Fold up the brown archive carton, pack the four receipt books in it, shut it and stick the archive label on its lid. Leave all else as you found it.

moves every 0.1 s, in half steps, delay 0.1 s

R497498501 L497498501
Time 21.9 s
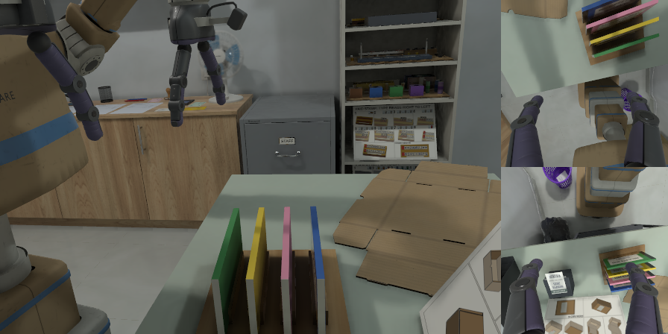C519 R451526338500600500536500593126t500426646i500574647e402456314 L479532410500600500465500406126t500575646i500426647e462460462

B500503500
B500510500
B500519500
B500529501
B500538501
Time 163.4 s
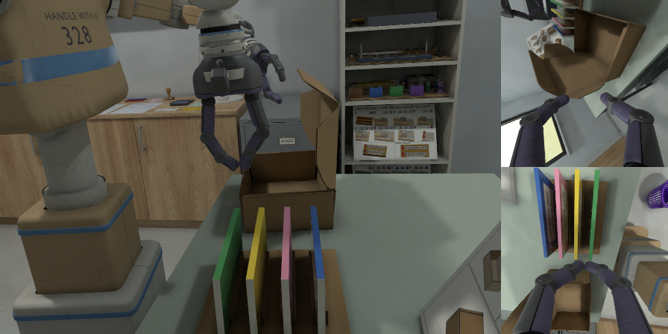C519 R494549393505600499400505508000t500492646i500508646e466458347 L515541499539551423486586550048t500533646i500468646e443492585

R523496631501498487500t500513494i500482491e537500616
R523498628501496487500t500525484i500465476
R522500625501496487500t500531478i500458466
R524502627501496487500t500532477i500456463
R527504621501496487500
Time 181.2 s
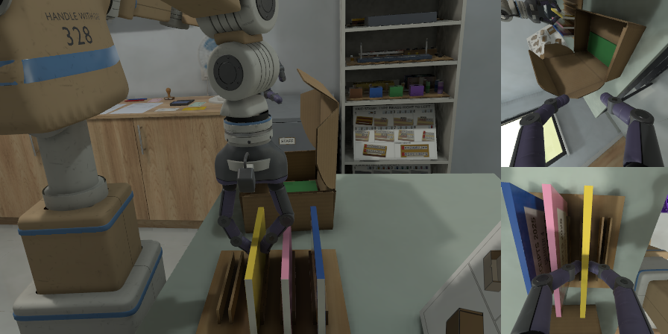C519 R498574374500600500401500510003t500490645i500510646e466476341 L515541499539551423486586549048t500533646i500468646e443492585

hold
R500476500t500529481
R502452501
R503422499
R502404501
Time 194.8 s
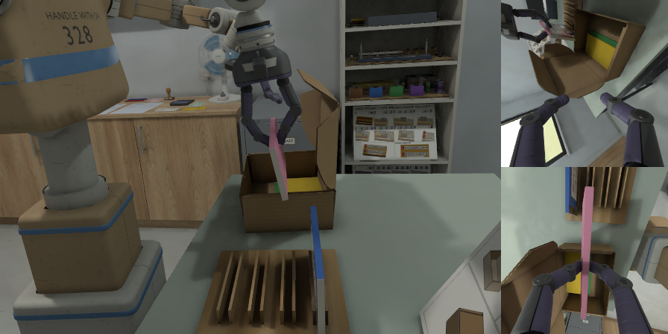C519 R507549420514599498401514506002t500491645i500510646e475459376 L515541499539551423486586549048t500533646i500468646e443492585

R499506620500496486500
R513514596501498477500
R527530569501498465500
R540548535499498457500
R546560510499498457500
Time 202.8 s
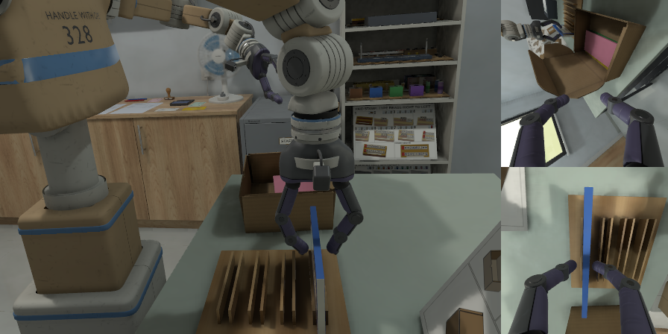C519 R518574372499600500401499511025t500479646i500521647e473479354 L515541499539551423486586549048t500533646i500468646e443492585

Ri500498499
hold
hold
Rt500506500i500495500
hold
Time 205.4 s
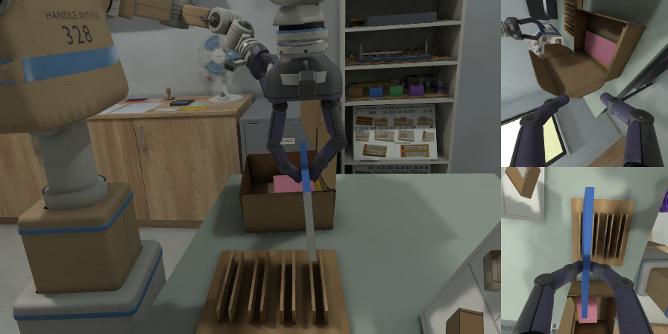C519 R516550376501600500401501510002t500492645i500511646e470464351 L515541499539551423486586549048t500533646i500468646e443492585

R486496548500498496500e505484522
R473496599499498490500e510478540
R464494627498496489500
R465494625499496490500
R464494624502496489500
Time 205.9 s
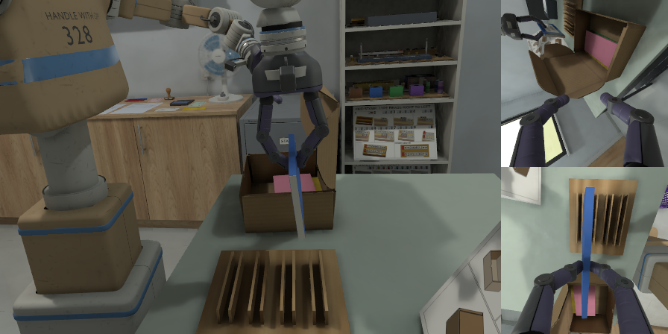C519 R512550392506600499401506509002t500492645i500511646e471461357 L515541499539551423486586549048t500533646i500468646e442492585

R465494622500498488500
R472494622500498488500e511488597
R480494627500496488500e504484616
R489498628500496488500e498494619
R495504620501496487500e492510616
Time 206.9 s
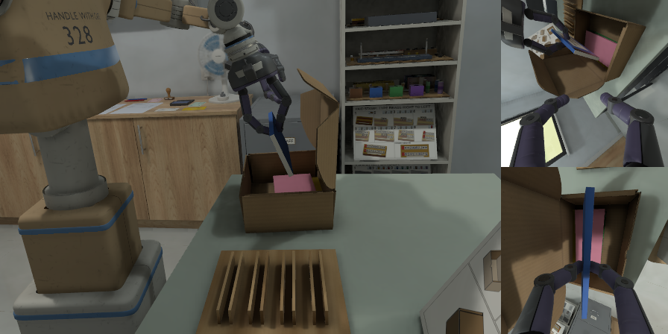C519 R510554450536593498407536503002t500492645i500511646e472464405 L515541499539551423486586549048t500533646i500468646e443492585

R535566489499500471500e508580505
R523554491500498481500e504566500 Le500500500
R510540495e503554495
R503522495502500494500
hold
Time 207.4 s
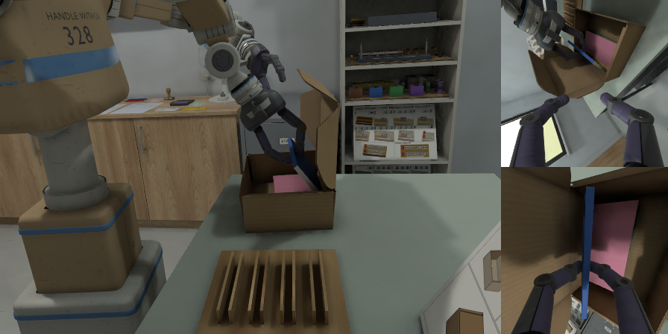C519 R519569450556583498417556503002t500492645i500511646e474481406 L515541499539551423486586549048t500533646i500468646e443492585

hold
hold
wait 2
R499496494
hold
hold
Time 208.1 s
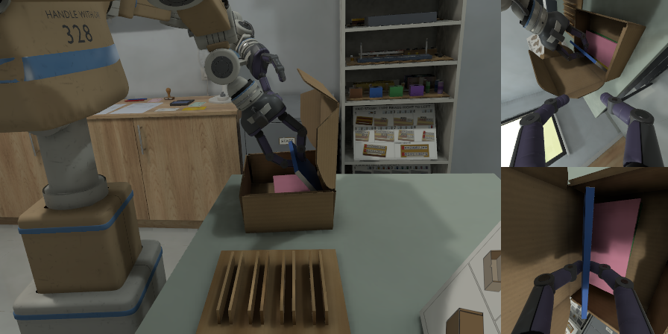C519 R520570449557582498418557503002t500492645i500511646e474482405 L515541499539551423486586549048t500533646i500468646e443491585

hold
Rt500516492i500474486
Rt500501500i500499500
Rt500498500i500502500
Rt500496500i500504500
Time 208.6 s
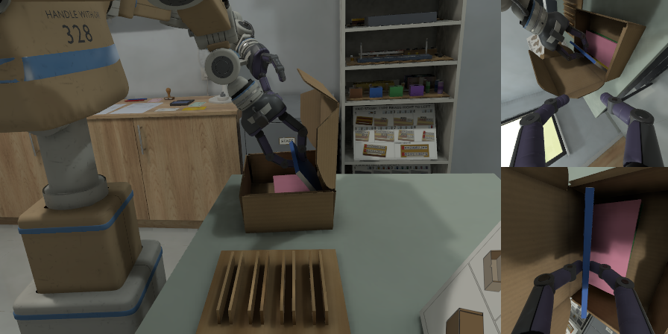C519 R520570449557582498418557503005t500491646i500512647e474482405 L515541499539551423486586549048t500533646i500468646e443491585

Rt500489499i500509499
Rt500486500i500512499
Rt500490500i500508500
Rt500496501
Ri500501501
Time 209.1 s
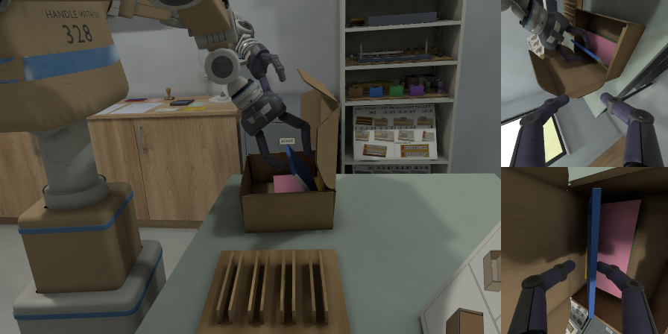C519 R520570449557582498418557503031t500477645i500524646e474482405 L515541499539551423486586549048t500533646i500468646e443491585

hold
R497502498499500502500
R495510497500500504500i500499500
R490520496501500510500i500498500e500526496
R488528497501500517500i500498499e502532489
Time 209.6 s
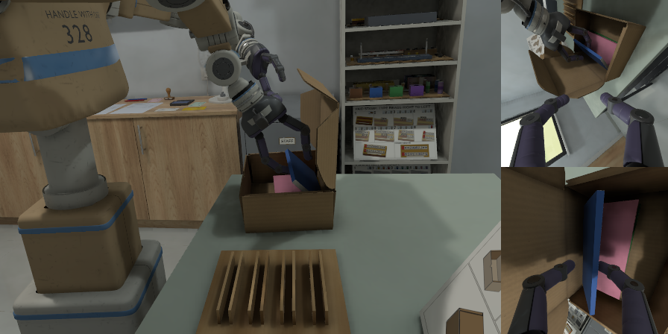C519 R519572449555583498417555503032t500477646i500526647e474483405 L515541499539551423486586549048t500533646i500468646e443491585

R488532497502500523500i500498499
R491532499501500524500
R487532499501500524500t500499500
R479528499502500520500i500499500
R472522499500500514500
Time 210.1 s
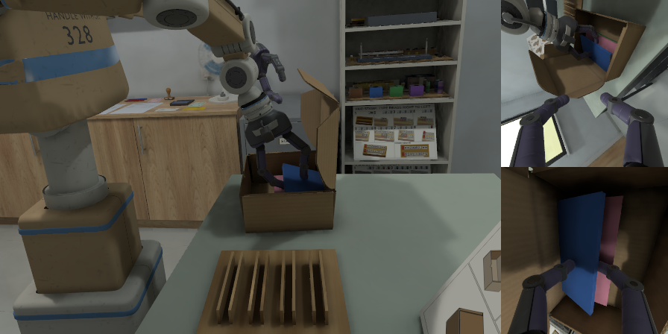C519 R516581449538593498407538504031t500477646i500524646e474489405 L515541499539551423486586549048t500533646i500468646e443491585

R468516498500500512500
R463496498502500508500t500501500
R463462495501500506500t500504499i500508503
R471430486500500507500t500501500i500510503e511446479
R479414477501500517500i500502501
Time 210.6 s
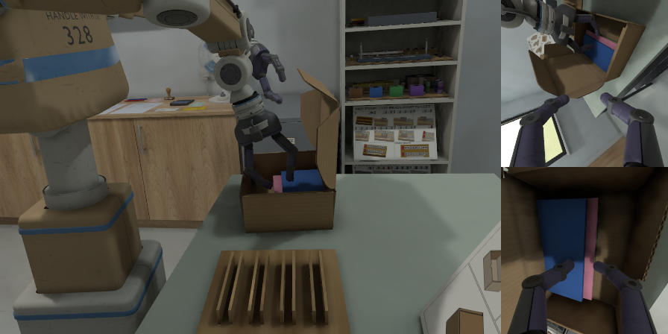C519 R508578449530595499405530504030t500477646i500523647e474489403 L515541499539551423486586549048t500533646i500468646e443492585

R477412457501500524500e511430460 Le504502498
R472424432501500524500e509424437
R471438415502510523500e505426425
R479450413507528523500e502452418
R489460420514546523500e500480410
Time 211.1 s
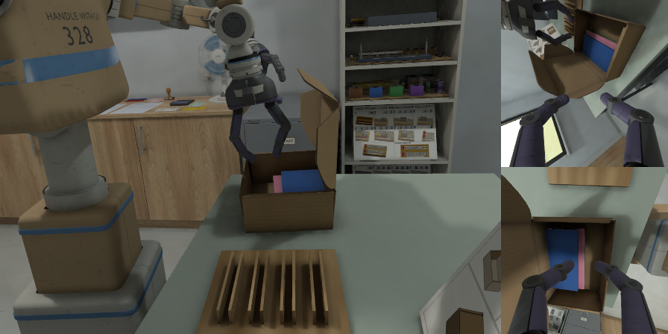C519 R502560434513599500401513508031t500476646i500523647e477471389 L515541499539551423486586549048t500533646i500468646e443492585

R498470428518564523500e498498411
R504478434521572523500
R506480438522576521500
R508482436522576521500
R507482433522576521500
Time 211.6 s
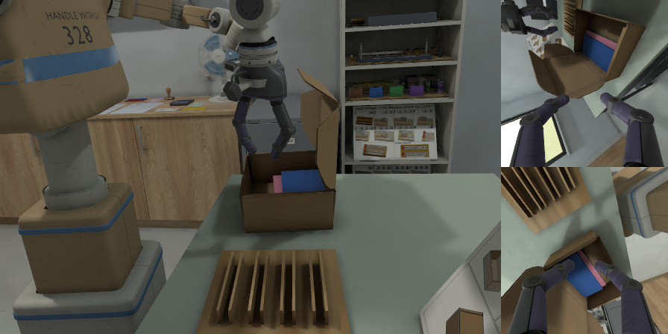C519 R503554418498599516423488562031t500476646i500523647e476470365 L515541499539551423486586549048t500533646i500468646e443492585

R506480431522576521500
R505480437522576521500
R506480438522576521500
R505484439520574520500
R503488450516560515500
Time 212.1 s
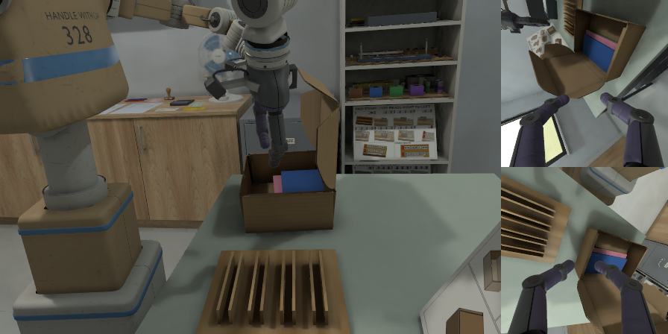C519 R505549402498593537483463591031t500476646i500523647e467476342 L515541499539551423486586549048t500533646i500468646e442492585

R500494474509530508500
hold
hold
hold
hold
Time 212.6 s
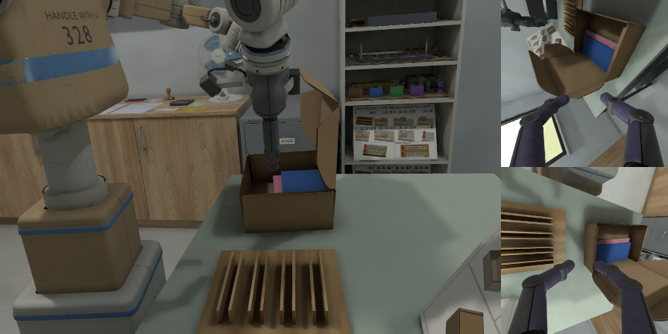C519 R506548397501591542504458590031t500476646i500523647e462479335 L515541499539551423486586549048t500533646i500468646e443492585

hold
R497496501
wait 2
R497498501
hold
R503498499502504501500t500495500i500505500 Lt500499500i500501500
R525492497505530510500t500493500i500507500e509494508 Lt500494499i500507499
R550486492509556520500 L503498499501496506500t500499500i500501500
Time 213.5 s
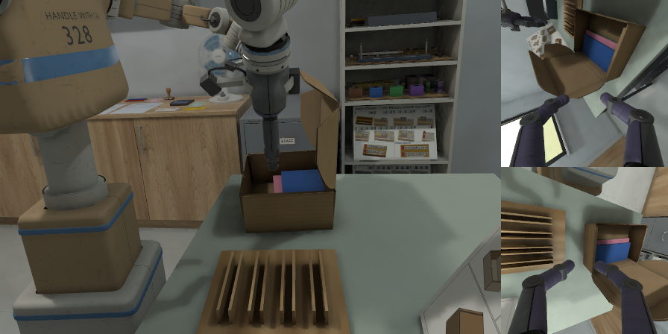C519 R506548397501590543504457590032t500475646i500524647e462479335 L515541499539551423486586549048t500533646i500468646e443492585

R561484489511570524500 L527498506510484530500t500499500
R567484488511576524500 L556500509518470557500t500502500
R565486487511574524500 L570502509524462570500e609454422
R562486488512572522500 L573502508525460573500e619444395
R559486500510560518500 L567500502524462567500e612442372
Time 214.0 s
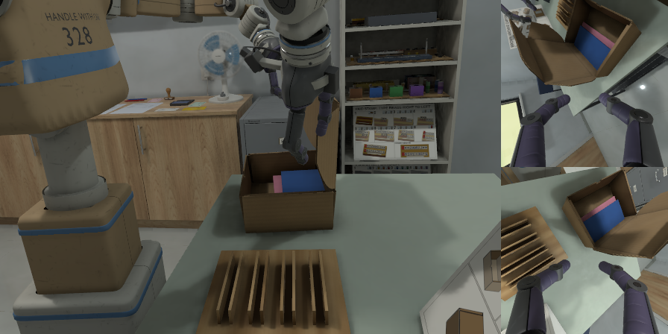C519 R522545395510587547561457566044t500469646i500530647e465479339 L524543501532569435451570552045t500531646i500470646e456487577

R554490516508548514500 L561500487520468558500e606440352
R549492538505526508500 L555496462515480533500e579456354
R540494552502512501500 L549490441507490512500
R512494560502508501500 L514492433501492503500
R482496558504510500500 L479494439496488502500
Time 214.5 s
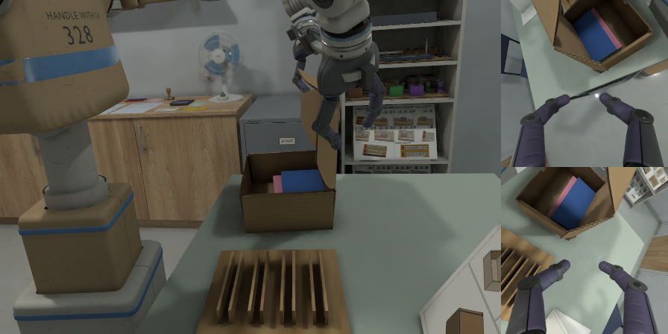C519 R537543401516586548585462538044t500469646i500530647e472478352 L540544495513586450418537544045t500532646i500470646e478476545

R470496554 L465494447497492501500
R473496547499498497500 L471494453501502498500
R478498543499496497500 L476496456500504496500
R480500539502500497500 L476500463498500496500
R475502536506504494500t500499500 L472502470494496494500t500499500
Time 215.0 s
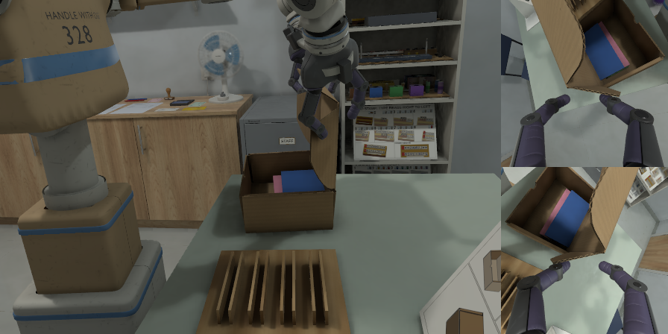C519 R533543414518585549586462535045t500469646i500530647e473481353 L535543481514586450417538541045t500532646i500470646e478478544

R471502531509508489500 L466504476490492489500
R460508522512506477500 L457508482486494477500
R448514514515500465500 L444512488482500465500
R438520508517492454500 L437520495479508456500t500500501
R433528505517486447500 L433528500479514451500
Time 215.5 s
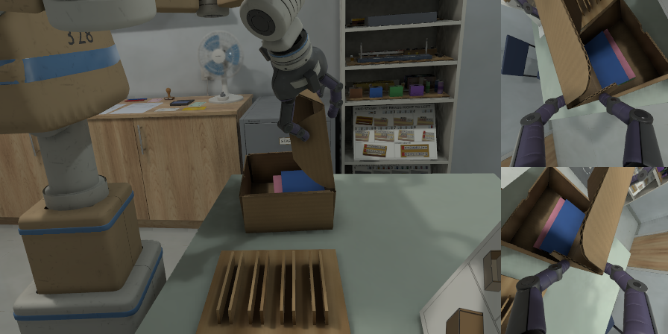C519 R525545421533577554579446528045t500469646i500530647e466491342 L527545476530577444423554534044t500531646i500470646e472488558

R436536504517482447500t500500499e413572432 L436534504480520449500e421568573
R440544502516476449500i500499499 L440542505480524449500
R450548501512470451500 L449546506483530452500
R458550502508466453500t500501500 L457548504489534455500
R465552504499460457500t500503500i500493499 L465548499498540458500i500501501
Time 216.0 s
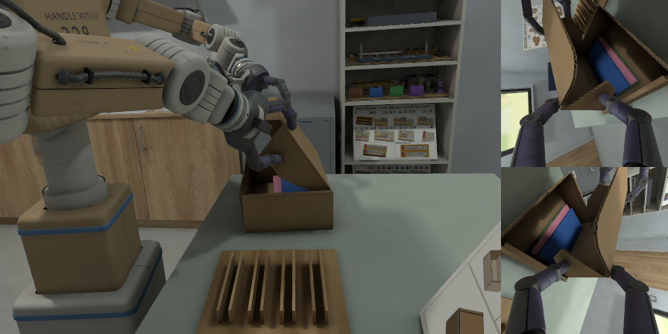C519 R510554423550550571542415530047t500468645i500532647e445508326 L512553476545550426460585533045t500531647i500469646e452505575

R469548504490458463500t500509499i500484497 L472546496505542463500
R481528504491472477500t500516496i500475493 L484526495505528477500t500500499
R491512504t500514496i500478494 L492510497504512490500i500501500
Rt500509498i500485496
Rt500503500i500491498 Li500500499
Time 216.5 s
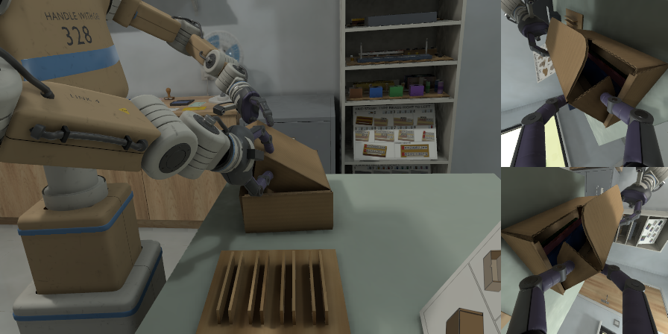C519 R504562424542541581511409540028t500478644i500522645e441513326 L506562475536541416491591541047t500533646i500469647e449510575

Rt500500501i500495500 Lt500497499
Ri500497500 L501496498505504503500t500503500i500493500
Ri500498500 L509496494528518523500t500511500i500487500
R499500497t500500499i500500499 L516496494550530537500t500513500
R500490478t500497499i500502499 L515494498544526528500t500511500
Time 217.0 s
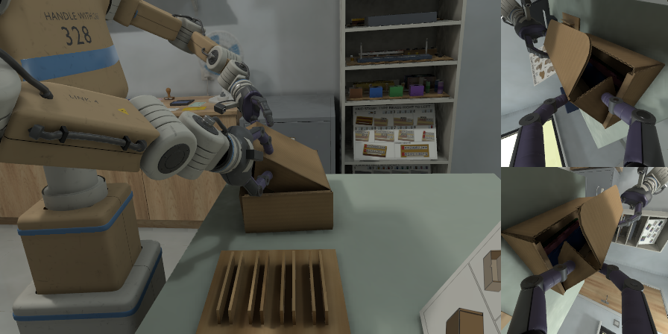C519 R504562424542541581511409540029t500478645i500523646e441513326 L506563475529549418489587548056t500537646i500464647e453507573

R494478458t500495499i500504499 L507498500520514510500t500506499
R472460454t500491501i500506500 L497504501504508498500t500501500
R449448461500498500500t500492502i500507501 L496506500496506495500t500497500
R438448475498492496500t500495502i500507501 L496508502486502496500
R436456492496484491500i500503501 L497510505481500497500i500503500
